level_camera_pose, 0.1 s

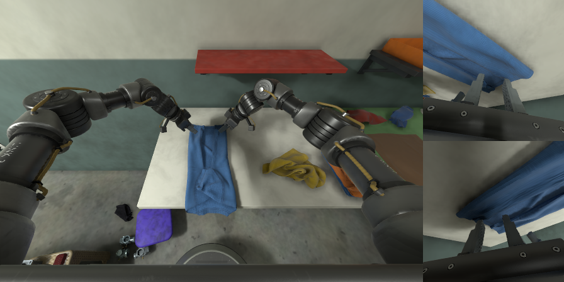R 58 524 556, -49 85 21, -43 -3 -90, 35. L -92 523 547, 49 85 22, -44 3 90, 35. Base. Head 0 49. Camera 1393, 0 75 66, 100 0 0
R515631389451585521457497410035 L477631387549585522456503590035 B500500500 E500500

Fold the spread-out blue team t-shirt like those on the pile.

R515632390451585520457496410035 L477632388549585521456503590035 B525500500
